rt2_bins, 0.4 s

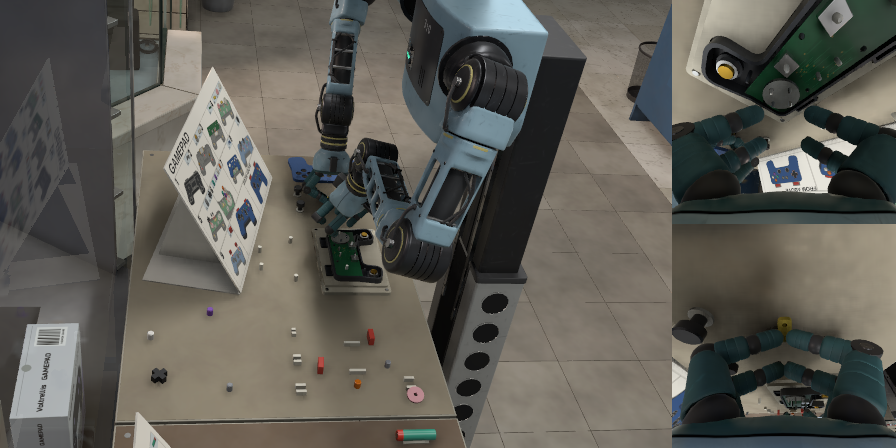R 207 -194 3, 3 34 -94, -100 9 0, 2, tips 19 -8 110, 19 10 110, -19 6 108, -19 -6 108. L 214 -61 44, 23 -25 -94, 74 67 0, 34, tips 19 25 110, 19 -25 109, -19 -25 109, -19 25 110. Base. Camera 520 1326 1069, -18 -79 -58, -98 13 12

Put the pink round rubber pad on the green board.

0 128 128 128 128 128 128 255 128 128 128 128 128 128 128 128 128 128 128 128 127 154 128 130 130 182 176 128 128 128 128 128 128 128 128 128 128 128 128 128 128 128
